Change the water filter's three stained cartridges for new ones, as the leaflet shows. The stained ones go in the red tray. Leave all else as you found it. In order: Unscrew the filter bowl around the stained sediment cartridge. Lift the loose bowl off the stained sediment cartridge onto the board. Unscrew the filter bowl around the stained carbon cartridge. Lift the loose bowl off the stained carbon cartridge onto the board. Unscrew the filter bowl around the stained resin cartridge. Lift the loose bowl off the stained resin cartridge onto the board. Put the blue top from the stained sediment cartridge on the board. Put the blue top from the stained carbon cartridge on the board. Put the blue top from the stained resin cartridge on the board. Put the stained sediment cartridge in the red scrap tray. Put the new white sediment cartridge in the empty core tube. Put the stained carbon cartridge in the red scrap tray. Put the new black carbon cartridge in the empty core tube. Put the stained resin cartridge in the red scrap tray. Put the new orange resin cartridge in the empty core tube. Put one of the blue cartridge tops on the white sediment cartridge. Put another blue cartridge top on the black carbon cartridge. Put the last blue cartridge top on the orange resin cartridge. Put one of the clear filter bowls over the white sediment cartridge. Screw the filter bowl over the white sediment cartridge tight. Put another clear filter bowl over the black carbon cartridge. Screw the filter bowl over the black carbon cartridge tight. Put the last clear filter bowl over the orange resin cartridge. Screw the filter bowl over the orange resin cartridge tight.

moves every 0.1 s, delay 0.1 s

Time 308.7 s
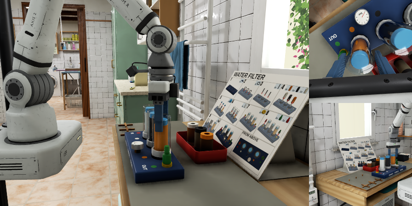C511 R505547409501600501506499600059e437429426

R500499500500444500500
R500500501500444500500
R499500500500443500500
R499500500500443500500
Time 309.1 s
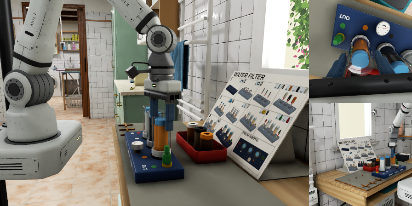C511 R505547408501600501438499579059e437429426

R500500500500444500500
R500500500500444500500
R500500500500443500500
R500500500500443500500
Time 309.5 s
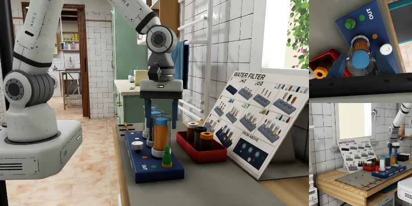C511 R505547407499600501400499496059e437429426

R500500500500444500500
R500500499500448500500
R500500499500467500500
R500500500500488500500
